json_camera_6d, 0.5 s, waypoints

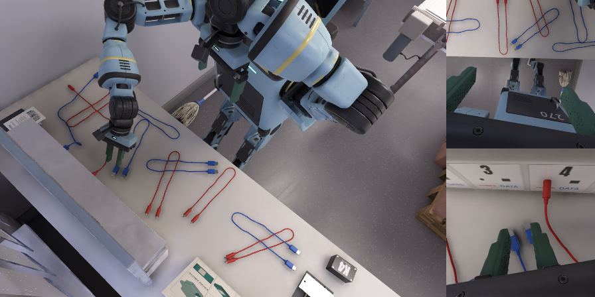R -378 41 970, -33 81 49, -91 -41 6, 27. L -11 -160 658, -15 49 86, -63 -72 30, 110. Base. Camera 1008, 15 -49 -86
{"right": {"position": [-0.378, 0.041, 0.970], "rotation": [-0.254, 0.421, -0.871, -0.908, -0.414, 0.064], "gripper": 0.027}, "left": {"position": [-0.011, -0.160, 0.658], "rotation": [-0.764, 0.494, -0.415, -0.627, -0.719, 0.299], "gripper": 0.110}, "base": [0.000, 0.000, 0.000]}

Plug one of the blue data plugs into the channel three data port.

{"right": {"position": [-0.358, 0.052, 1.000], "rotation": [-0.097, 0.460, -0.883, -0.964, -0.263, -0.031], "gripper": 0.027}, "left": {"position": [-0.011, -0.160, 0.658], "rotation": [-0.764, 0.493, -0.416, -0.627, -0.719, 0.299], "gripper": 0.110}, "base": [0.000, 0.000, 0.000]}
